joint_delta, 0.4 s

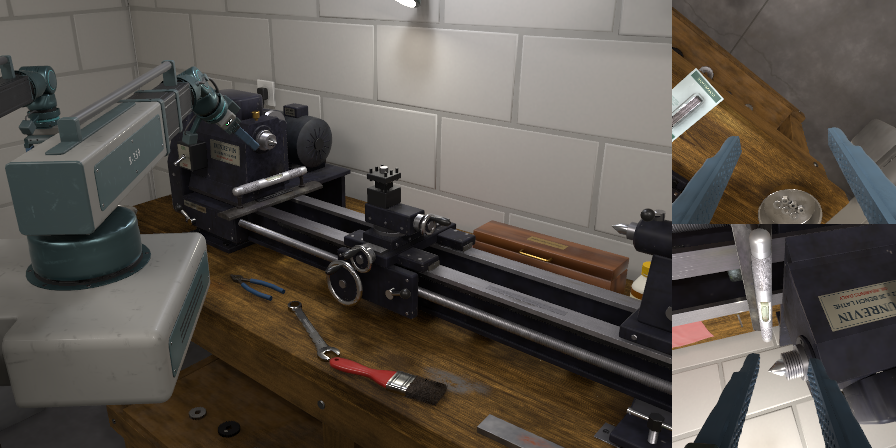R joints 2 95 98 -27 -47 64, 805 -282 317, 67 -36 -65, 68 65 34, 44. L joints 0 144 198 0 -90 0, 793 170 233, 0 0 -100, 0 100 0, 80. Torso joints 803. Camera -710 -479 715, 93 0 -38, -2 -100 -3

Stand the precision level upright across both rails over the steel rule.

T484
